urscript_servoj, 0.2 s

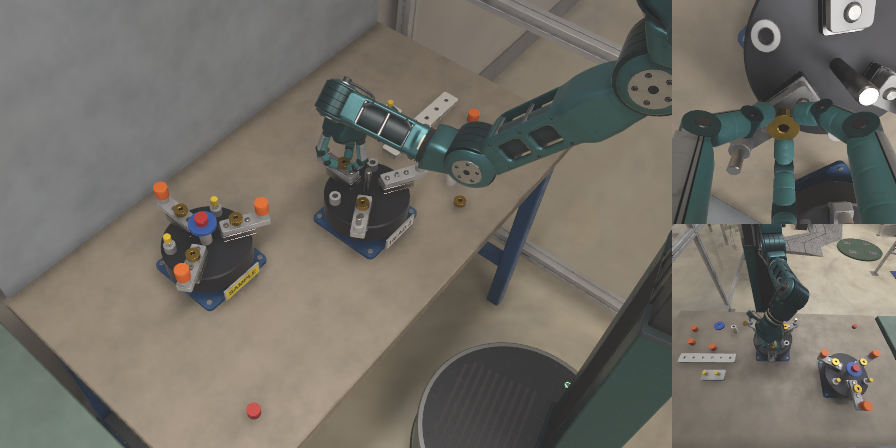R joints -1 31 69 -39 -91 -103, 562 -58 137, 0 0 -100, -18 98 0, 22, tips 0 -17 152, 15 8 152, -20 12 152. Torso joints 820. Camera 120 824 1221, 28 -53 -80, -88 -47 1
servoj([-0.0219, 0.5396, 1.1967, -0.6837, -1.5964, -1.7930])
rq_move(217)
set_thumb([0.000, -0.017, 0.152])
set_index([0.015, 0.008, 0.152])
set_middle([-0.020, 0.012, 0.152])
set_torso([0.820])

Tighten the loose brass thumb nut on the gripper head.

servoj([-0.0224, 0.6478, 1.0000, -0.6971, -1.7516, -1.4814])
rq_move(243)
set_thumb([0.000, -0.006, 0.146])
set_index([-0.001, -0.001, 0.142])
set_middle([-0.005, 0.002, 0.143])
